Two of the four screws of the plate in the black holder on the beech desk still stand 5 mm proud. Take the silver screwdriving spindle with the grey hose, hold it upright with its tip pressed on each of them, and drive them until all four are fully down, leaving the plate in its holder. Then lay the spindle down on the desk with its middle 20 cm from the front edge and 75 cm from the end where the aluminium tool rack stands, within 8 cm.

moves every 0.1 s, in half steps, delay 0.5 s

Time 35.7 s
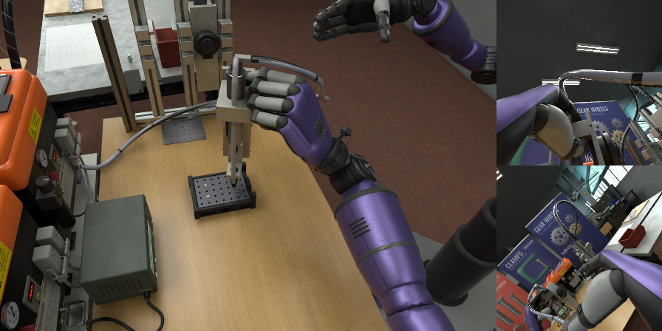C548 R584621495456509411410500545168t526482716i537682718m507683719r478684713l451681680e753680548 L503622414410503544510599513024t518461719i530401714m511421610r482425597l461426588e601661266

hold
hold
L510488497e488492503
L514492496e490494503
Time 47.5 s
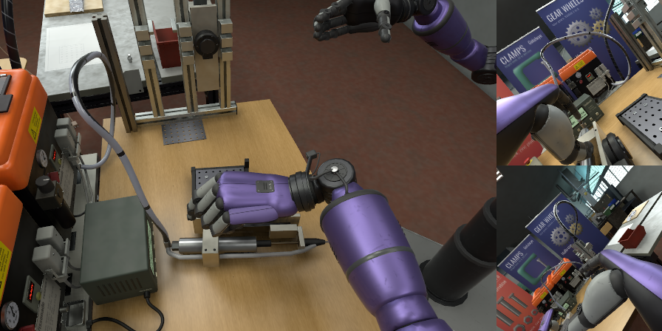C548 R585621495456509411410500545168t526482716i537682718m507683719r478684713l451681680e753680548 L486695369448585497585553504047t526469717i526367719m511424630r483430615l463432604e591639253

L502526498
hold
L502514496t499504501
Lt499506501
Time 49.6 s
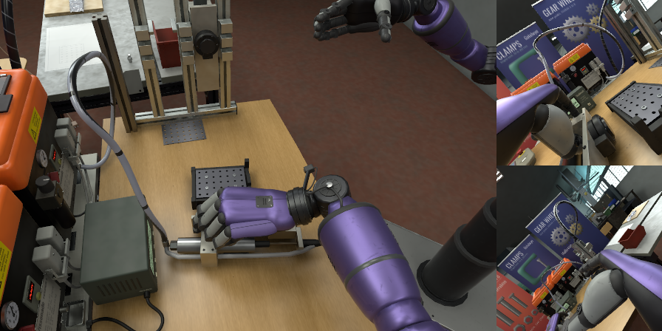C548 R585621495456509411410500545168t526482716i537682718m507683719r478684713l451681680e753680548 L487706370449586498586551504031t526455718i526372720m511424630r483430615l463432604e593643254

L489500495t501493498i501508498m500500499
L485498494t502481495i502520496m500500495r500499496l500499497
Lt503469492i504530493m500501494r500500495l501499495
Lt502469492i503529493m500500494r500500495
Lm500500494r500500495l501499496
L496498496m500500495r500499495l501499496
Lm500500495r499499495l501499496
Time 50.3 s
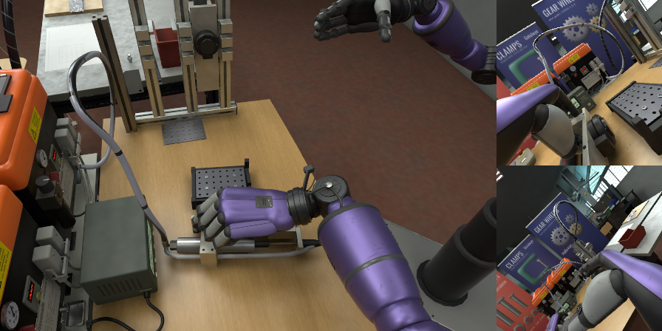C548 R585621495456509411410500545168t526482716i537682718m507683719r478684713l451681680e753680548 L486706370449586498586552504026t527452717i527376719m511424628r483430614l463431603e593643255

Lm500500495r499499495l500499496
Lm500500495r499499495l500499496
Lm500499495r500499495l500499496
hold
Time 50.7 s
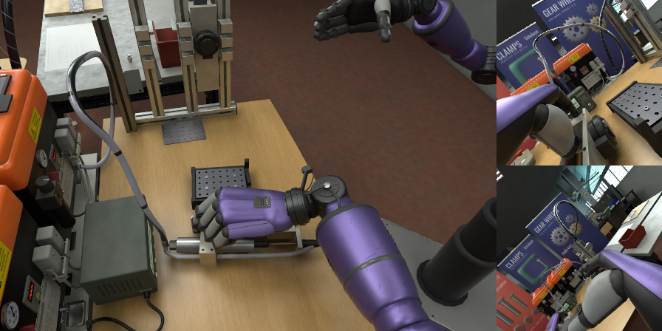C548 R585621495456509411410500545168t526482716i537682718m507683719r478684713l451681680e753680548 L485706370448586498586552504022t527450717i527379718m511424619r483430607l463430597e593643255

Lm500498497r500498498l500499498
hold
Lr499497499
L499492494503498506500
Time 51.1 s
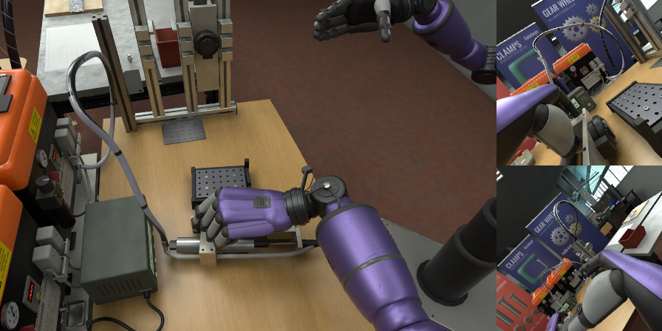C548 R585621495456509411410500545168t526482716i537682718m507683719r478684713l451681680e753680548 L485706370448586498586552503023t527450717i527379718m511424613r483429601l462428591e593643255

L501486494509500507500
L505476491513500511500
L511464487518500512500
L516456482520502514500
L517454476522502514500
L524460467520502512500
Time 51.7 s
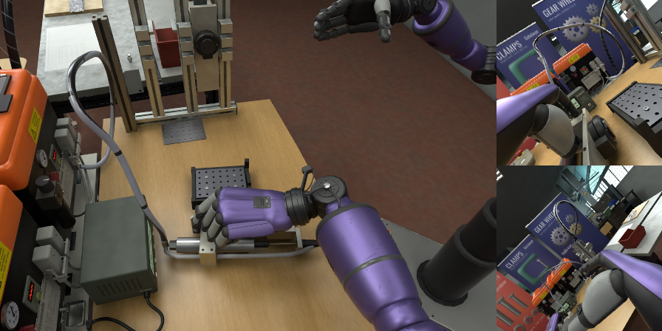C548 R584621495456509411410500545168t526482716i537682718m507683719r478684713l451681680e753680548 L486706370448585499585552504023t526450717i527379719m511422610r482426599l462427589e594642253

L532460460513502509500e512468468
L537468455507502507500e511466471
L539476453e509468475
L540486451503502506500e511470477
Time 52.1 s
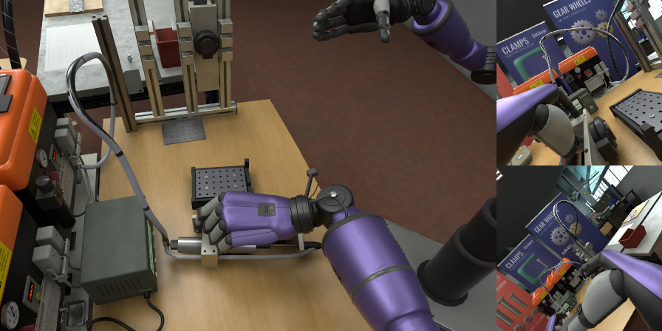C548 R584621495456509411410500544168t526482716i537682718m507683719r478684713l451681680e753680548 L487702368444582511583555510023t525451717i527380719m511422610r482426599l462427589e598638245

L539488451e511470477
L539488451501502506500e508468481
L539486453e504468485
L537492455495502505500e503478492
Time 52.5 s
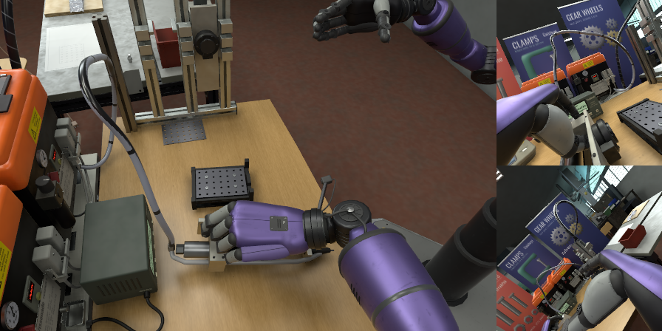C548 R584621495456509411410500544168t526482716i537682718m507683719r478684713l451681680e753680548 L493698360443580519582556514022t526450717i527382718m511422610r482426599l462427589e601626235

L533502460490502501500e504492498
L527510471484500500500e499512506
L518514482480500500500e496534517
L511512493482500502500e498550520
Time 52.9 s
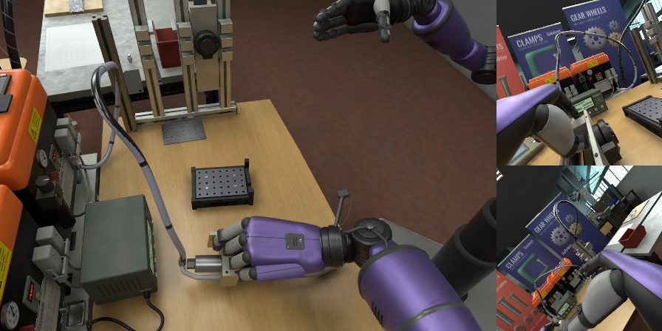C548 R584621495456509411410500544168t526482716i537682718m507683719r478684713l451681680e753680548 L501698351443579521582556514022t526450717i527382719m511422610r482426599l462427589e604614228

L506510497484500504500e498552520
L504502500489502505500
L504500500491502507500
L506504499493502507500
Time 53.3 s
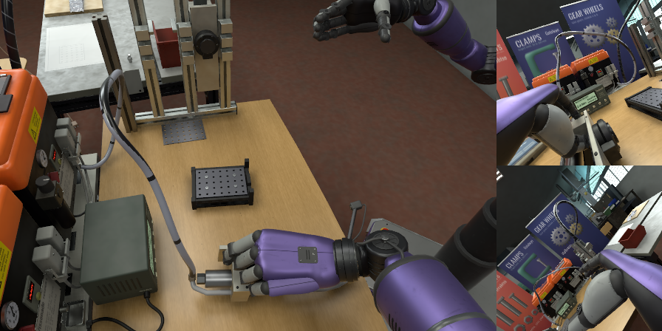C548 R584621495456509411410500544168t526482716i537682718m507683719r478684713l451681680e753680548 L507701343446583515584553510023t527450718i526381719m511422610r482426599l462427589e604609226

L504506500495502507500t499472491i504526492m500499500r500499499
L504506498497502506500
Lt498474492i505528492
hold
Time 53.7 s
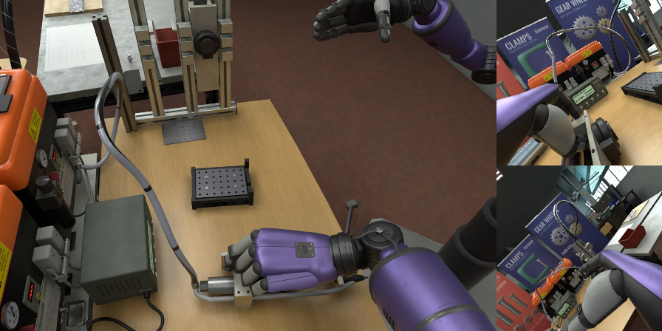C548 R584621495456509411410500545168t526482716i537682718m507683719r478684713l451681680e753680548 L508705343450587506587549505023t529450717i526380719m511422610r482426599l462427589e603613228

hold
L500510498497502506500t499487497i502514497
L500508498497500506500t499500500i499500500l500500501
L500506498496498504500t500502500i500499500l500500501
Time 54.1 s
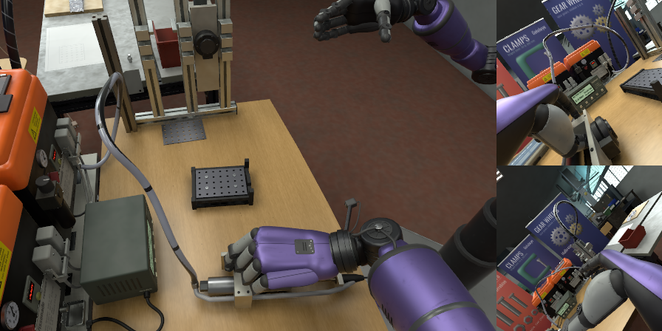C548 R585621495456509411410500545168t526482716i537682718m507683719r478684713l451681680e753680548 L508705343451587503587549504022t529448717i526379719m511421610r483425598l462427589e603614229

L500504498t500503500i500498500l501500500
L500502498498498502500t500504500i500497500l501500500
L502500498498496502500t499513500i500492500m500501505r500501503l501501503
L502500500498496502500t498520500i500490500m500501510r500501506l502505505
L504496500498496500500t497521500i500494500m500501510r500502506l502504506
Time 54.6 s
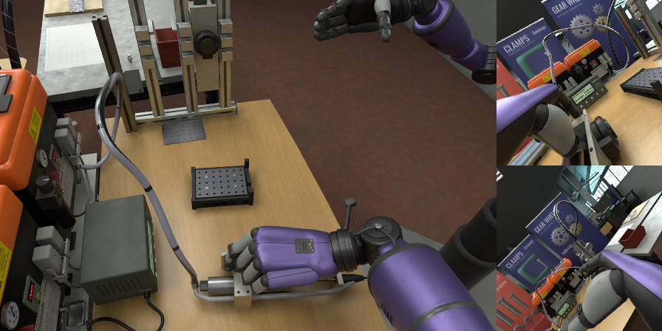C548 R585621495456509411410500545168t526482716i537682718m507683719r478684713l451681680e753680548 L508705343450587502587550504024t529449717i526377719m511421610r483425598l461427590e603616229

L504488500t497517500i500499500m500500510r500503511l500501504
L506476499t497512500m500501509l500501503
L506458497t498507501m500502507r500501508l500499506
L504442496t498502501m500501504
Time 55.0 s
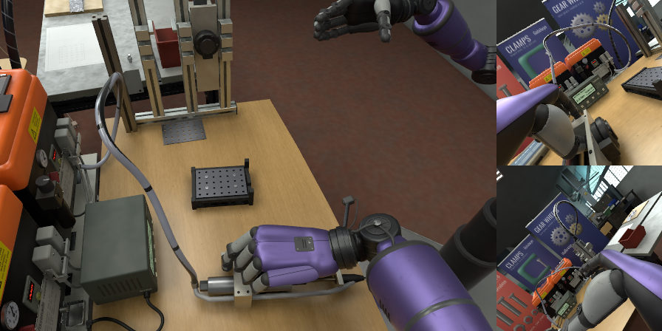C548 R584621495456509411410500545168t526482716i537682718m507683719r478684713l451681680e753680548 L508704343450587500586550506035t529457717i526371719m511422613r483426600l461428591e602618230

L502428498t498498501l501500503
L502422498500500498500t500501500i500493500l501500502
L500416498499500490500t501504500i500488501l501501502
L498416496500500484500i500490500
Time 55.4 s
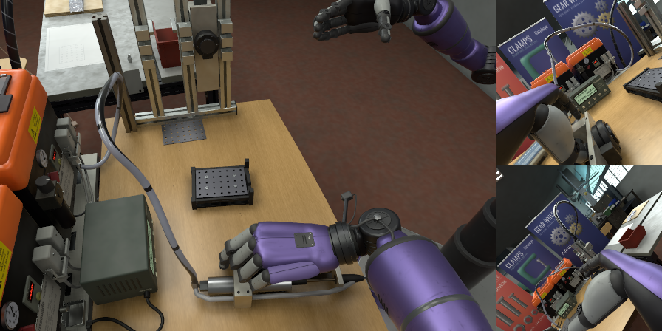C548 R584621495456509411410500545168t526482716i537682718m507683719r478684713l451681680e753680548 L508701343450587499586550507055t526477717i526367719m511423627r483429612l462432598e602616230

L496420498502500482500t501502500i500495500
L498430498502502484500
L500446496501502488500
L500462496499502492500
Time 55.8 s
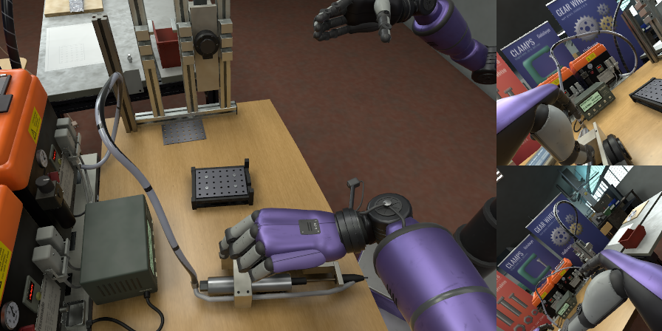C548 R584621495456509411410500545168t526482716i537682718m507683719r478684713l451681680e753680548 L508686343451587499587549507059t525478718i526363719m511424630r483429615l463431603e600605228

L500480498500500496500
hold
hold
L504500496
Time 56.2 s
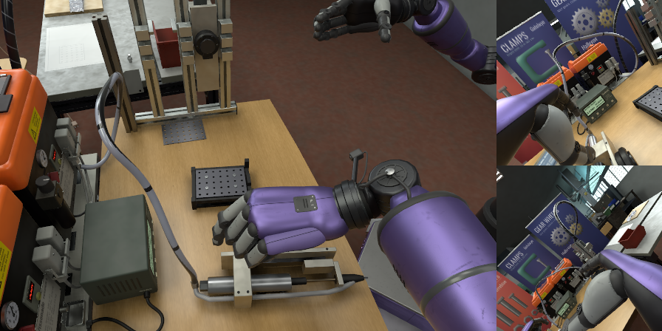C548 R585621495456509411410500545168t526482716i537682718m507683719r478684713l451681680e753680548 L508670343463593499593537507065t526481718i526355719m511424630r483429615l463432604e598592226

hold
hold
hold
L502496496
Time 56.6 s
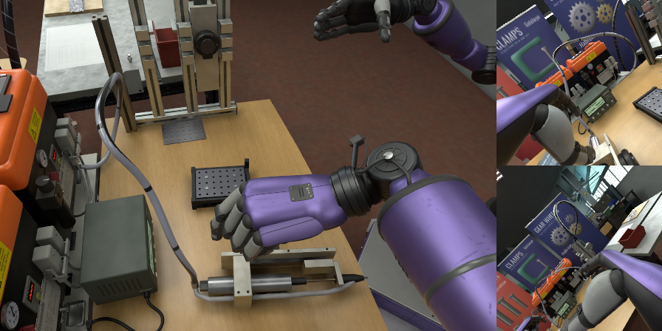C548 R584621495456509411410500545168t526482716i537682718m507683719r478684713l451681680e753680548 L508667343467594499594533507065t526481718i526355719m511424630r483429615l463432604e598591226

L502496496
hold
hold
hold
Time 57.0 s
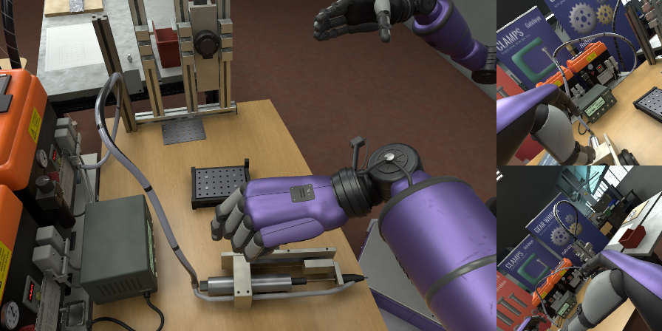C548 R584621495456509411410500545168t526482716i537682718m507683719r478684713l451681680e753680548 L508667343466594499594534506065t526481718i526355719m511424630r483429615l463432604e598591226

hold
hold
hold
hold
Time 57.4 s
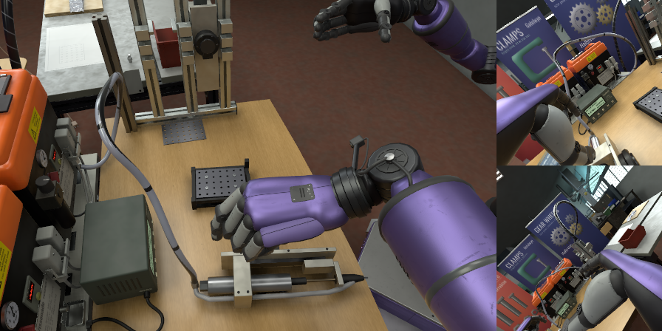C548 R584621495456509411410500545168t526482716i537682718m507683719r478684713l451681680e753680548 L508667343466594499594534506065t526481718i526355719m511424630r483429615l463432604e598591226

hold
hold
hold
hold
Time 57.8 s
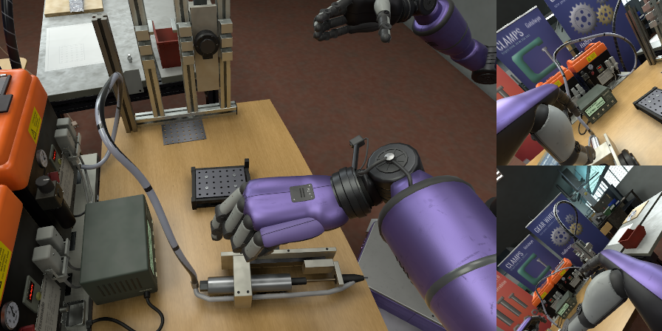C548 R585621495456509411410500545168t526482716i537682718m507683719r478684713l451681680e753680548 L508667343466594499594534506065t526481718i526355719m511424630r483429615l463432604e598591226

hold
hold
hold
hold
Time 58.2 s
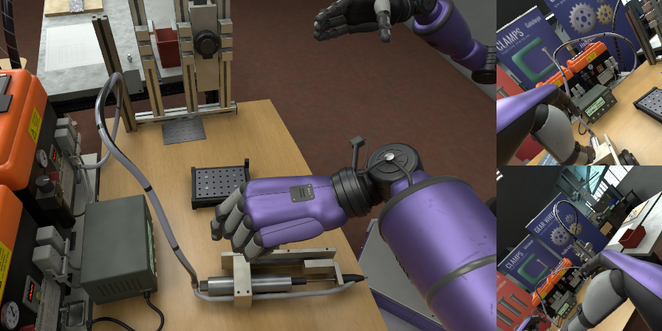C548 R584621495456509411410500545168t526482716i537682718m507683719r478684713l451681680e753680548 L508667343466594499594534506065t526481718i526355719m511424630r483429615l463432604e598591226

done
